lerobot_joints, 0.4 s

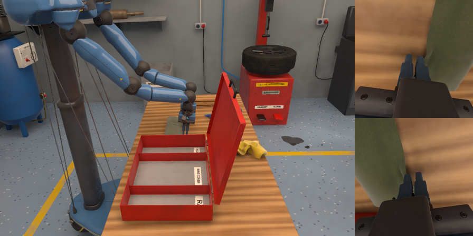R joints -18 33 44 2 -84 -73, 558 -56 33, -12 0 -99, 99 1 -12, 8. L joints -13 32 46 2 -85 -76, 561 94 30, -13 0 -99, -99 -1 13, 9. Torso joints 832. Base. Camera 638 -1436 834, -8 89 -45, 100 7 -4
{"right_j1.pos": -17.5, "right_j2.pos": 32.9, "right_j3.pos": 44.3, "right_j4.pos": 2.1, "right_j5.pos": -84.1, "right_j6.pos": -73.4, "right_grip.pos": 9, "left_j1.pos": -13.5, "left_j2.pos": 31.5, "left_j3.pos": 46.2, "left_j4.pos": 1.5, "left_j5.pos": -84.9, "left_j6.pos": -76.3, "left_grip.pos": 9, "t1.pos": 831.8, "forward.pos": 0.0, "left.pos": 0.0, "turn_left.pos": 0.0}

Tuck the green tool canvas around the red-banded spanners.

{"right_j1.pos": -18.4, "right_j2.pos": 26.0, "right_j3.pos": 62.7, "right_j4.pos": 0.2, "right_j5.pos": -89.7, "right_j6.pos": -72.2, "right_grip.pos": 21, "left_j1.pos": -14.1, "left_j2.pos": 24.8, "left_j3.pos": 64.0, "left_j4.pos": 0.3, "left_j5.pos": -89.9, "left_j6.pos": -75.4, "left_grip.pos": 20, "t1.pos": 831.8, "forward.pos": -0.1, "left.pos": -0.1, "turn_left.pos": 0.0}
